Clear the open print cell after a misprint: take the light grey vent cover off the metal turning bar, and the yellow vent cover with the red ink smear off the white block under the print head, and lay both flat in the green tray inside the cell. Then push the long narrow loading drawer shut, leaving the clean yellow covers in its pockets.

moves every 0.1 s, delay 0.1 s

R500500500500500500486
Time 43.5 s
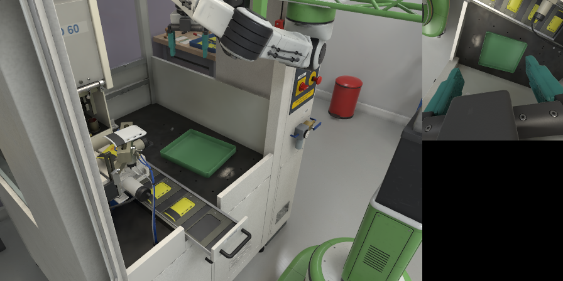C536 R482595496500600501401500513094e519557424

R495503494498501501500
R488508485494503502500
R479515474490505504500
R471520465486507505500
R466523460485509506500e503500498
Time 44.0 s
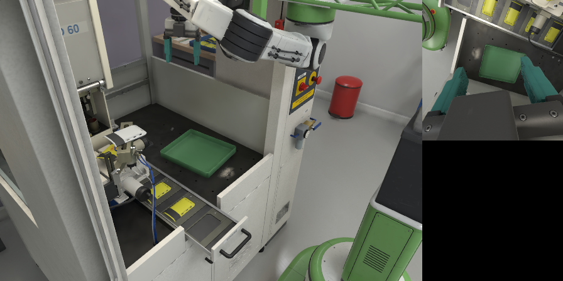C536 R475600488495599491402497518080e519558424

R465524458484511507500e504500497
R465523457485512507500e504504495
R464523458485512507500e504506494
R464524458486513508500e505508493
R464524459487514508500e507509491
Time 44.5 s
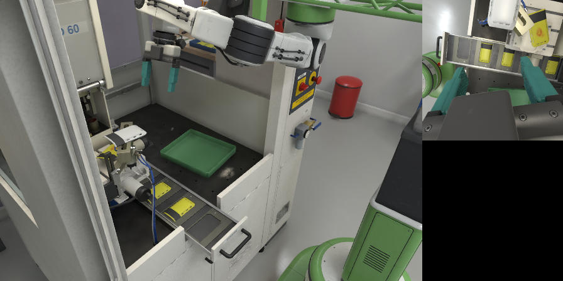C536 R457612466480592467408494539080e520560422

R464523459489515507500e508511490
R464522460491516507500e511513488
R469519466493515506500
R475515473496513504500
R484509483498509503500
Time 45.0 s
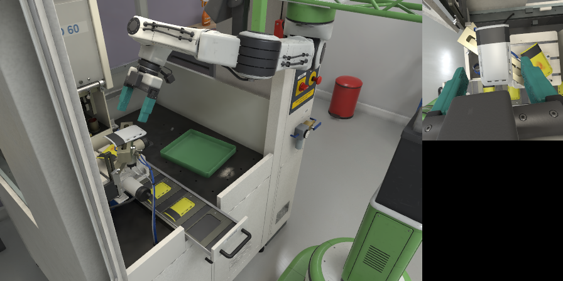C536 R439624446461583460422493563080e524566417

R493504492
hold
hold
hold
R500511501
R499521502501499500500
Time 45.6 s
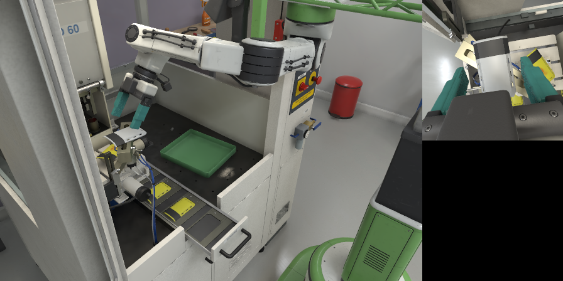C536 R436625443457582462426492567080e526569415

R499523502e496510500
R499517501
R500514500
R500511501
R500506501
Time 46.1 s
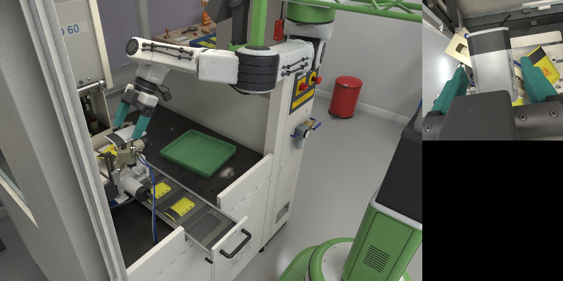C536 R436635444457582462425492566080e524574415

hold
hold
R500499500500500500494
hold
hold
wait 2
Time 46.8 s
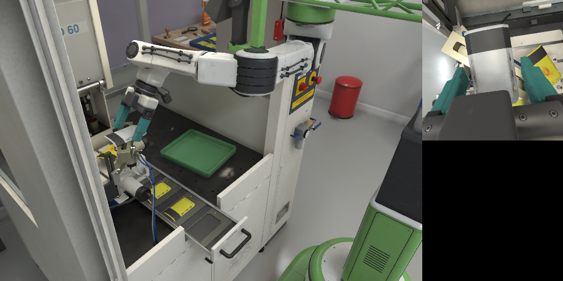C536 R435637444457582462425492566079e524575415

R501500500500500500494
hold
R500500500500500500494
hold
R500500500500500500494
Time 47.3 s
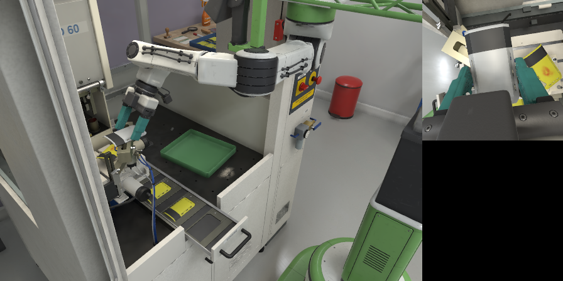C536 R436637444457582462425492566065e524575415

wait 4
R501495500
R501490499
R501484499
R501481498
R501479499
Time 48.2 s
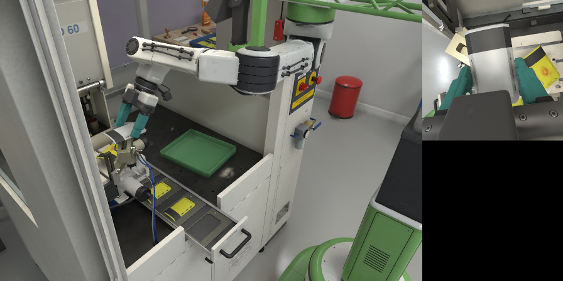C536 R436633444457582462426492566065e525573415

R501480499e503488501
R501486499e501490502
Re501495501
R500500500
hold
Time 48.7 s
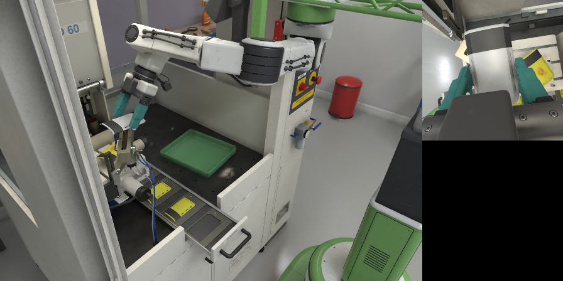C536 R436625443457582462425492566065e526569415

hold
R513501499500496500500
R527504498500492499500
R541511498500491499500
R548518500499492499500e519499490
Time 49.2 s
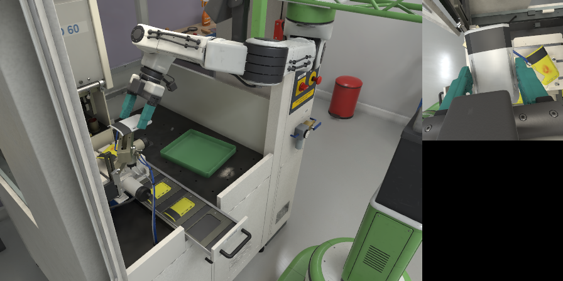C536 R444627443460582459421492561065e528569414

R550524502499494498500e519501490
R548528505499497497500e516506491
R545532508e512513492
R541534512499500498500e506515494
R535538518499501498500e495520498
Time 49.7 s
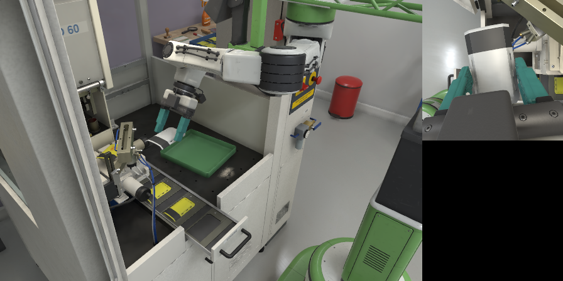C536 R468641445465582455417495555065e537571409

R528540525499502498500e483524504
R519541532500503498500e473528509
R512541536500504499500e466534515
R505540539500504499500e461535520
R501539542500504499500
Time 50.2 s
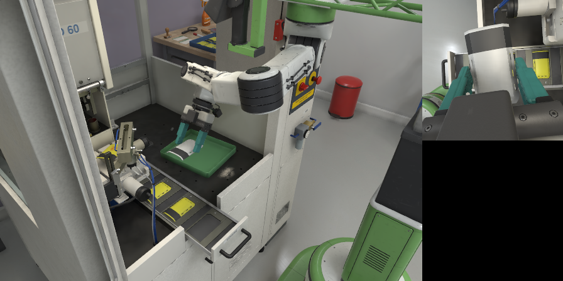C536 R479662460465583456420498559065e528585411

R497537544500504500500
R495536545501504500500
R494535546501504500500e467535536
R493534546501504499500e470532538
R494532548501504499500e472531543
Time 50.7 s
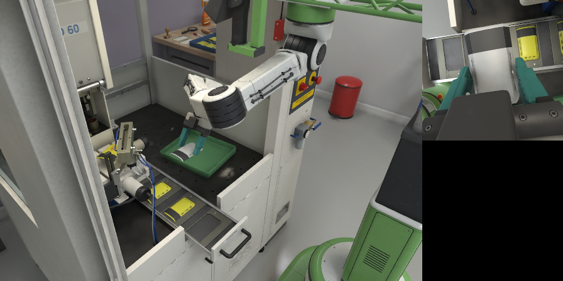C536 R477682484463583459424498565065e508605428

R494531548501503499500e476531543
R494529549501503499500e479528544
R493529549501503499500
R493528550
R494528550501502499500
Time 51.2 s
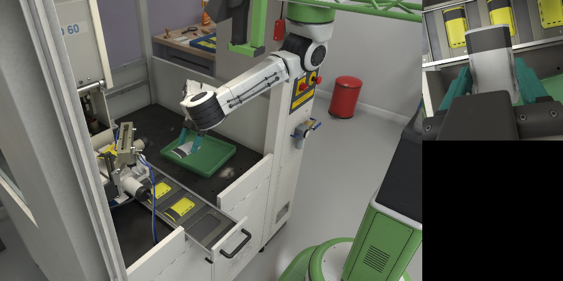C536 R473698509463584461427499569065e495620451

R494526551502502499500e491521547
R493526551502502499500e493518548
R493526551502502499500e497518549
R494528550501502499500e501518549
R494529549501502499500e503516549
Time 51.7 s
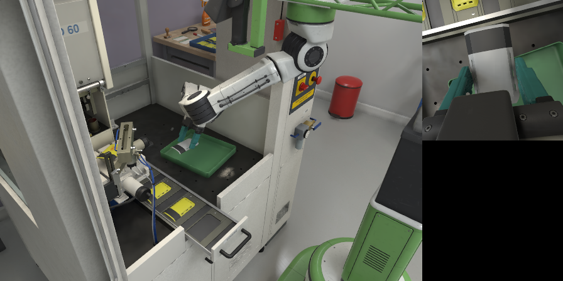C536 R470713536464586464429500570065e491632477

R494531548502502499500
R493534545502502499500
R494536542
R495534533501502499500
R497530524
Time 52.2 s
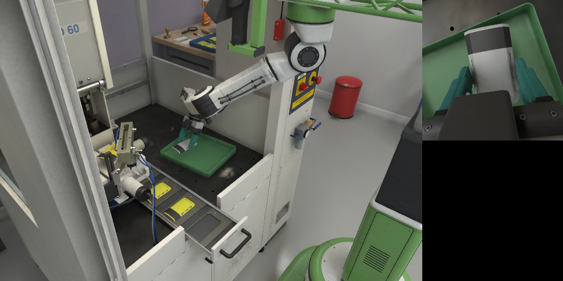C536 R467731559465587465431501572065e496641503

R497523514e510506522
R498516507e506503513
R498511503e504502507
R500510501
R500506500
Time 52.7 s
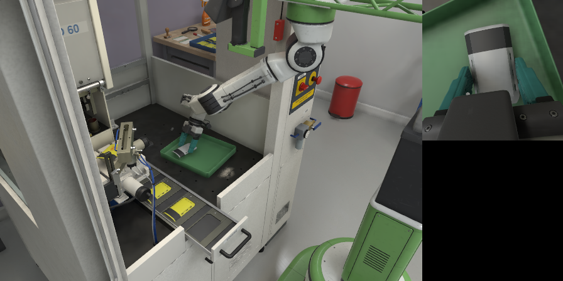C536 R466741565465587467432500573065e501645515

R500502500
hold
hold
R500501500500500500515
hold
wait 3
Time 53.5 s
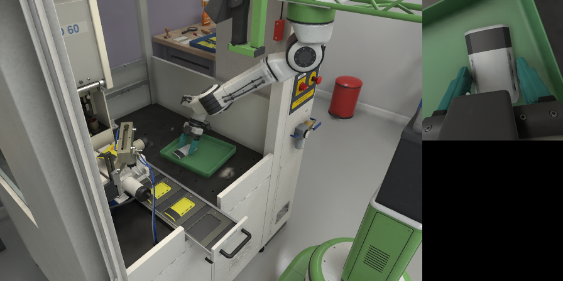C536 R466742565465587467432500573074e502646516

hold
R500496499
R499488499500499499500
R495476500501497499500
R490466502501495498500
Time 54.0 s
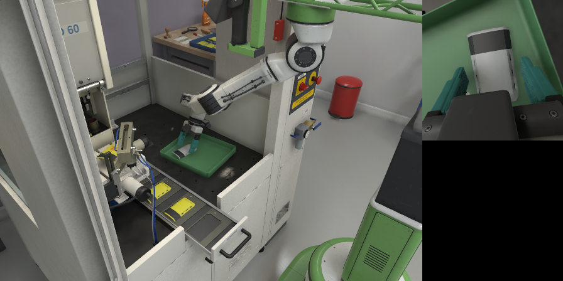C536 R466739565466588466431501572080e501645515

R482460503500491496500
R474459505500486493500e489476513
R471465506501485492500e492476520
R474474506502486493500e496480523
R483486504501490496500
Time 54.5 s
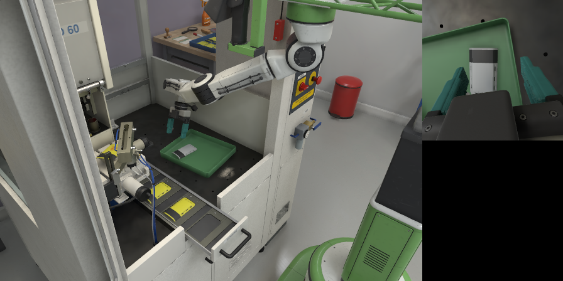C536 R454720567482591463418507557080e495635518

R492494502
hold
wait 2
R500499500
R499498501500501500500
R497496504501503500500
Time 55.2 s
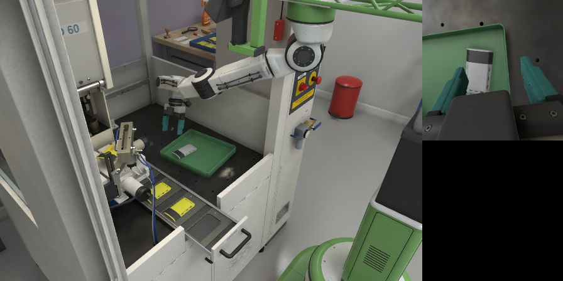C536 R451717568486591462415509552080e495632523

R495493507501504501500e501501501
R494490509500506501500e502502502
R492488511500508502500e501501503
R489485512500509502500e501500504
R486481513500510503500e502501505
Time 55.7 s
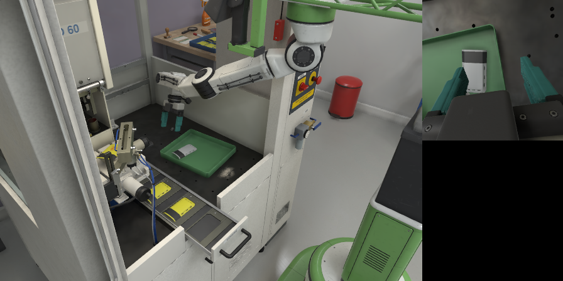C536 R448714572482592464420507559080e496632523

R485479513499510504500e502501506
R483476512498510504500e503501506
R480473510498510504500e503502505
R477471507497509505500e504502505
R476470503496508505500e504502505
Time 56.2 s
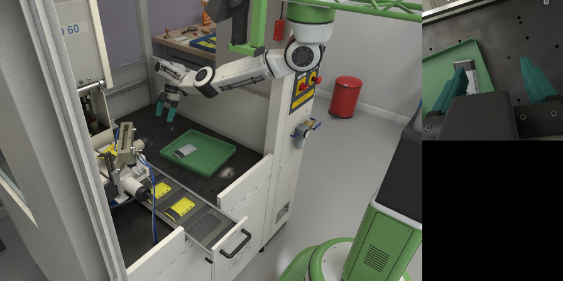C536 R440702578470590467431504573080e497632526

R476470498495507504500e504502504
R475470491495506504500e502503502
R476471486494504504500e503504502
R477473480493502503500e503504502
R479476475492501501500e504504504
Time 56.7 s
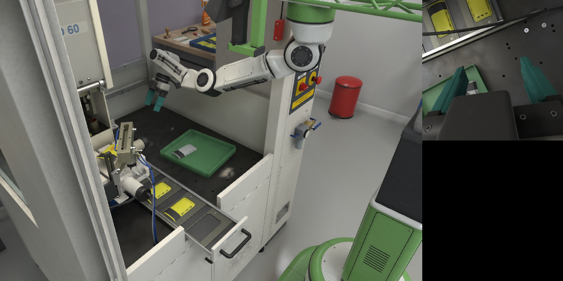C536 R427686576460584464440506580080e498633528

R481478470491499499500e505503504
R485482466491498498500e504505503
R489486464491497497500e504505502
R492489462492496496500e504505501
R495491463492496496500e504505501
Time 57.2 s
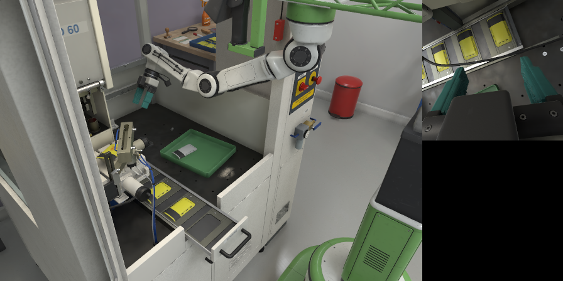C536 R417675557464579450439521576080e501636529

R498494465493496495500e504505501
R501497468493495495500e503504501
R502498471494496495500e502503501
R503499476495497495500e502503501
R503500480497497496500e502502501
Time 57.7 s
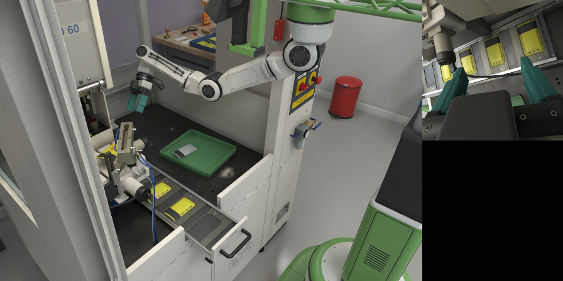C536 R416674542474575440436534569080e502638529

R503501486498497497500e501501501
R502499491498498498500
hold
hold
R500500500
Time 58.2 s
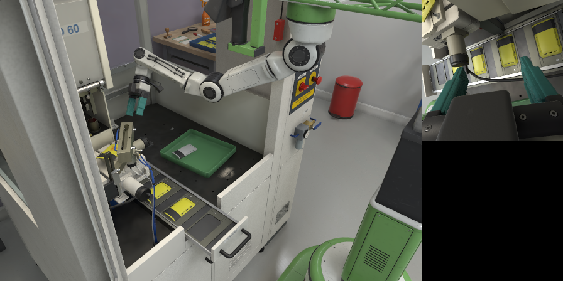C536 R418674535481574436436540565080e502639529

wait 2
R501499488503498502500
R501498474507495504500
R502497459510492507500
R504495452511490509500
R507494446509489511500
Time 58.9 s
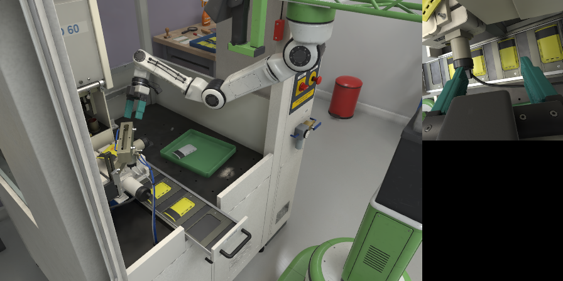C536 R418673525480578441429530564080e505645523

R509491445507488513500
R511488446504487513500
R512485446501487513500
R508486444496487512500
R502487443492488511500
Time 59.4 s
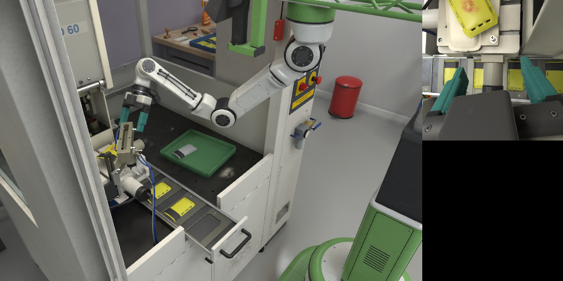C536 R423668497474580445413505549080e513659511

R492488445488490510500
R485489447486492508500
R482491457487493505500
R483493469490495503500
R489495484494497502500
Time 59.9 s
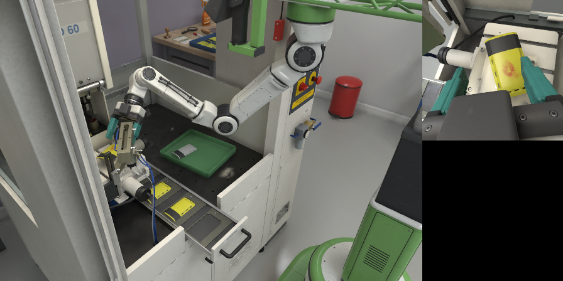C536 R419662469474563427406499533080e512660503

hold
hold
R500500501
hold
R496500497500499500500
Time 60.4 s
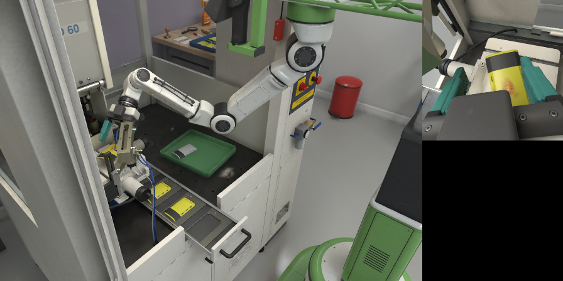C536 R416661465475559423405499530080e510658503

R488498490499496501500
R484503487498495501500
R486514489498496501500
R492520493499497501500
R497517497
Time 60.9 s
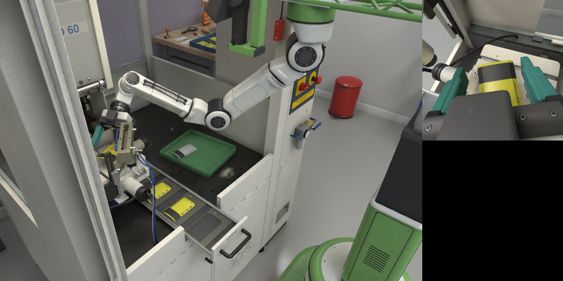C536 R410665461479556420403498524080e505653502

R499513500
R500511501
R500509500
hold
hold
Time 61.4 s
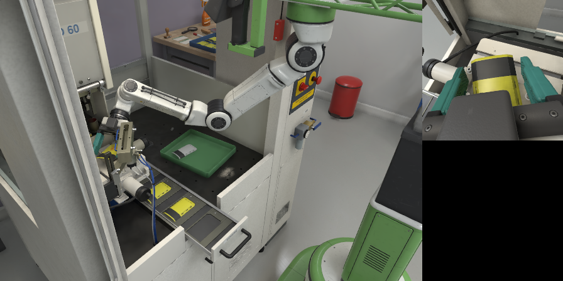C536 R409671460479556420403498524080e506654501

hold
R500499501500500500494
hold
hold
hold
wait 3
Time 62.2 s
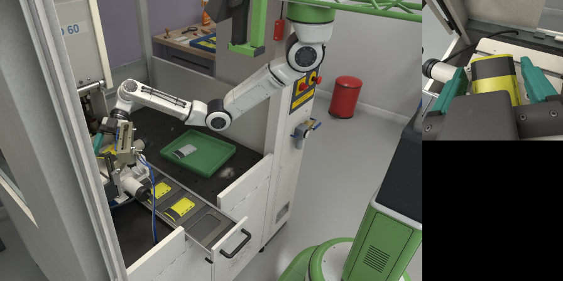C536 R409671460479556420403498524078e506654501

R501500500500500500494
hold
R500500500500500500494
hold
R500499500500501500494
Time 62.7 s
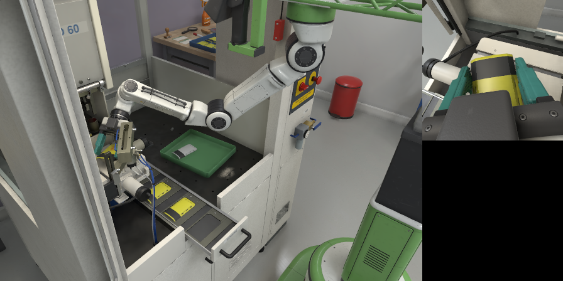C536 R410671460479556420403498523065e506654501

hold
hold
hold
R500495499
R500490499
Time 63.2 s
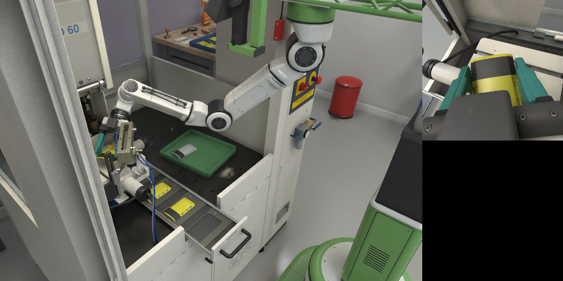C536 R410671460479556420403498524065e506654501

R500484500
R501481500
R501479500
R501480500
R501487500
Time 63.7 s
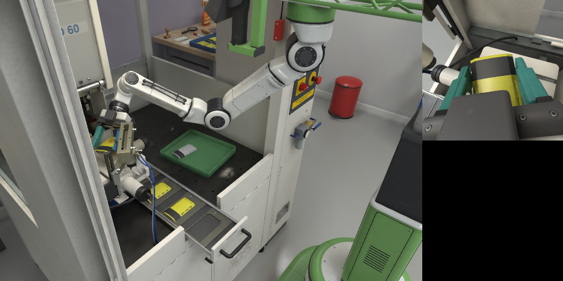C536 R410662460479556420403498525065e505653502

R500495500
hold
R500499500
hold
R504500504500502500500
R512500513500506500500
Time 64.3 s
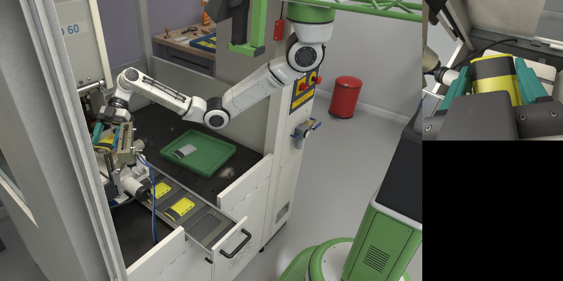C536 R410659460479556420403498525065e504652502

R521501523500511500500
R528502530500515500500
R533503535501517499500
R537504538502518498500
R539507538503518497500
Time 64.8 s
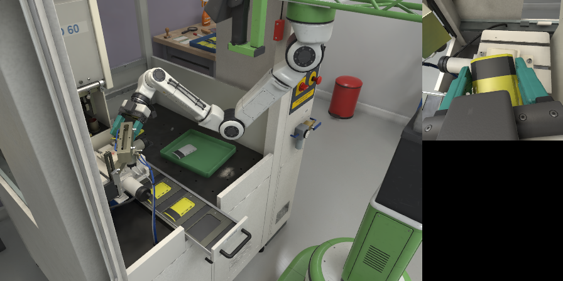C536 R423660475460557429412498547065e519665503

R541510536505518496500
R541515535506518495500
R540522533506517494500
R538528532504518494500
R535533530503519495500
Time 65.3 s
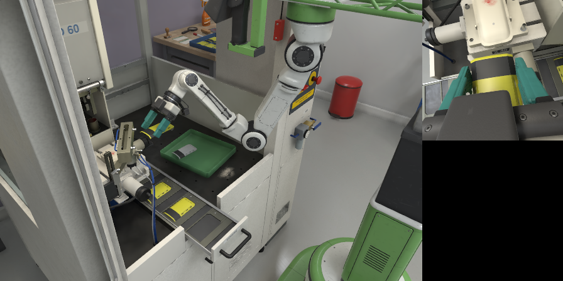C536 R444668493445567450432498573065e541677501

R532537530502519497500
R530539529501519498500
R528538529500519499500
R525537528500520499500
R522535529500520500500
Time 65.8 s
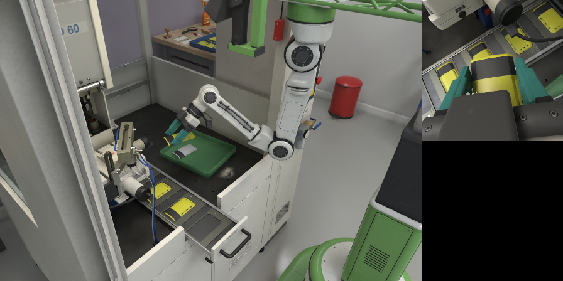C536 R460687509434570472461500592065e566683494

R520534529500519500500
R519532530500519501500
R518531530500520501500
R517529530500520501500
R516529530500520501500
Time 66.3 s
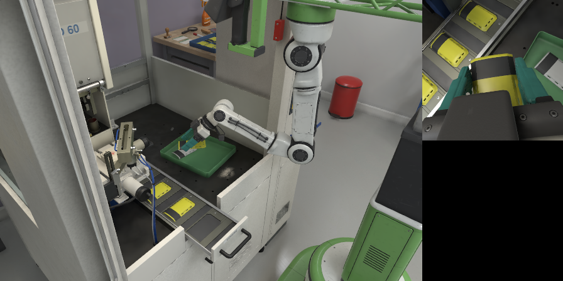C536 R470705525428569497496500600065e584682487

R515530530501520502500
R515531530501519502500
R515535530501519502500
R515540530500519502500
R513541524500516501500
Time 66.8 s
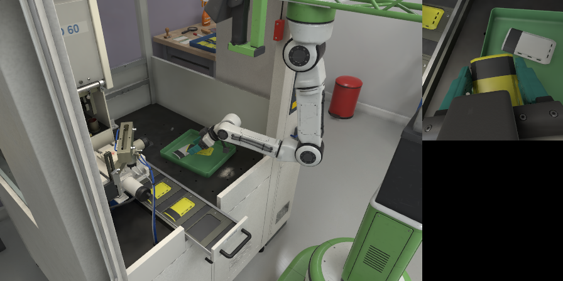C536 R478722541429567523530500595065e590681482

R509538517501512501500
R505530510501507501500
R503521505500504500500
R502514503
R501512501
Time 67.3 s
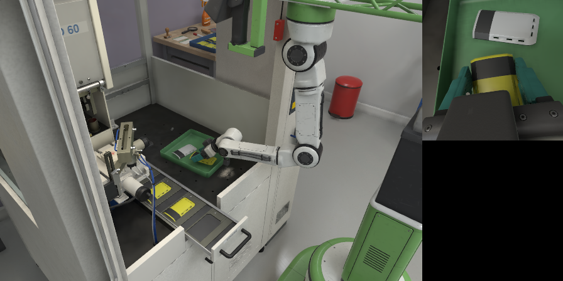C536 R481738547433566534545500589065e588681480

R500509500
R500504500
hold
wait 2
R500500500500500500515
hold
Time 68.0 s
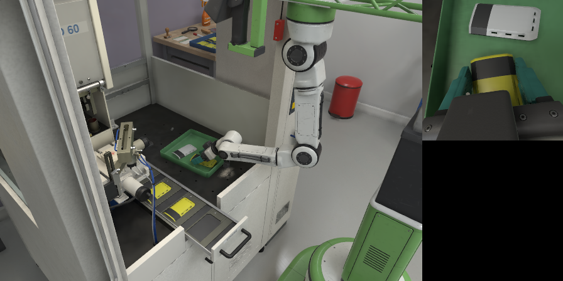C536 R482741548433566534545500589065e587681480

hold
hold
hold
hold
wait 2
R500491499
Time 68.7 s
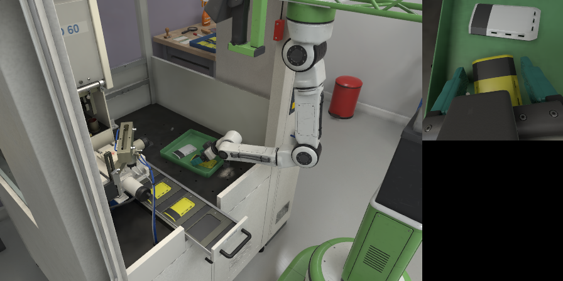C536 R482741548433566534545500589080e587681480

R500482497500500499500
R499472491499500497500
R497468482497500495460
R496470468495501491460
R495476455493502488460
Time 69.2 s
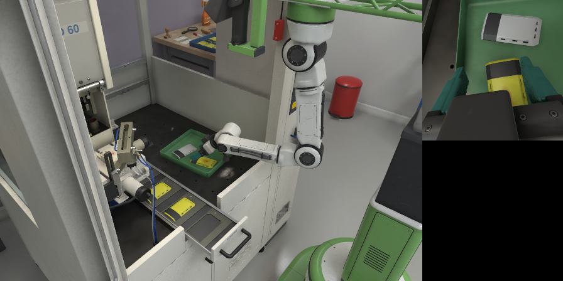C536 R481729542437570532545500589080e589681479

R496481449494505489460e498501501
R497484447495508491460
R499486446497512494460
R501486447498514497460
R504487446499513499460
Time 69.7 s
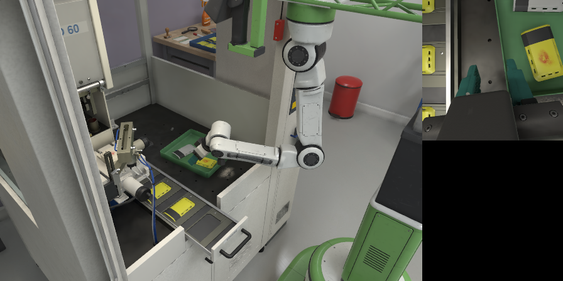C536 R480720515453582533558500582037e588681478

R508487447500512500500
R512488447500510500500
R516489448500508500500
R519490449500506500500
R521491449500504500500
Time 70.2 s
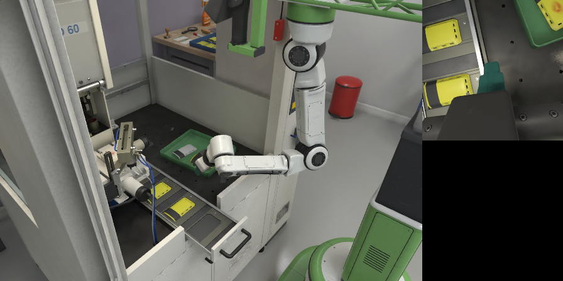C536 R486713487460582541572500569000e590680476

R523491450500503500500
R524491450500502500500
R525492451
R525492451500501500500
R527493452e505495486
